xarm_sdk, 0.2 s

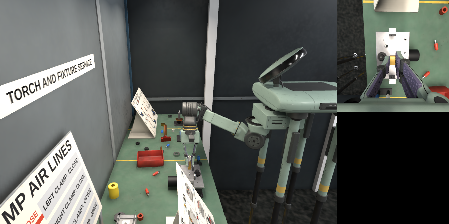R 626 255 143, 0 26 -97, 100 1 1, 13. Base. Camera 719 1148 730, 0 -94 -35, -100 0 -1
arm.set_servo_cartesian([626.0, 254.6, 142.9, 179.7, -14.9, 90.5])
arm.set_gripper_position(94)
base.move(0.0, 0.0, 0.0)

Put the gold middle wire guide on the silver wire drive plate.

arm.set_servo_cartesian([626.3, 253.6, 129.9, 179.6, -14.9, 90.4])
arm.set_gripper_position(46)
base.move(0.1, 0.1, 0.0)
